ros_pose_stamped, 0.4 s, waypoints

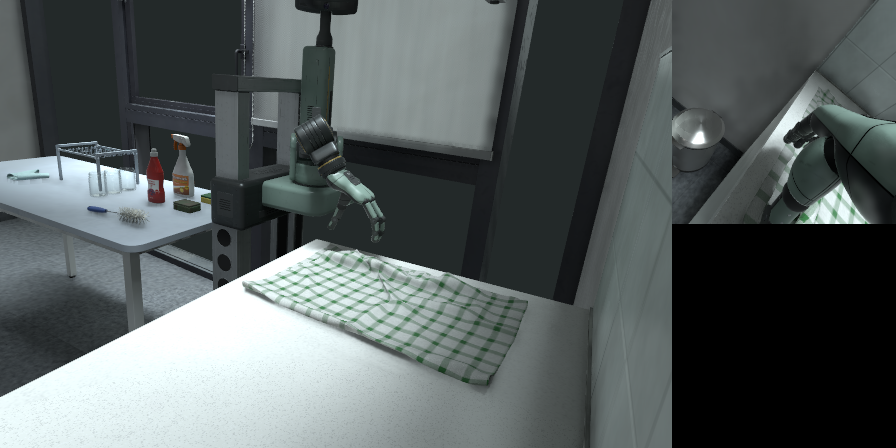R 446 -468 969, -1 -1 -100, 99 11 -1, 96, tips 15 -11 123, 21 102 125, 4 105 125, -12 105 122. Camera 869 -1353 1292, -45 84 -30, 87 49 7
pose: {position: {x: 0.4458, y: -0.4682, z: 0.9687}, orientation: {x: -0.669, y: -0.744, z: 0.007, w: 0.003}}
gripper: {position: 0.0960}
thumb: {thumb_x: 0.0147, thumb_y: -0.0107, thumb_z: 0.1233}
index: {index_x: 0.0211, index_y: 0.1024, index_z: 0.1253}
middle: {middle_x: 0.0039, middle_y: 0.1053, middle_z: 0.1249}
ring: {ring_x: -0.0124, ring_y: 0.1049, ring_z: 0.1219}

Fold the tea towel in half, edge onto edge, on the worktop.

pose: {position: {x: 0.4497, y: -0.4717, z: 0.9590}, orientation: {x: -0.645, y: -0.765, z: 0.000, w: 0.002}}
gripper: {position: 0.0775}
thumb: {thumb_x: 0.0148, thumb_y: 0.0099, thumb_z: 0.1275}
index: {index_x: 0.0209, index_y: 0.0942, index_z: 0.1274}
middle: {middle_x: 0.0039, middle_y: 0.0985, middle_z: 0.1259}
ring: {ring_x: -0.0124, ring_y: 0.0997, ring_z: 0.1220}
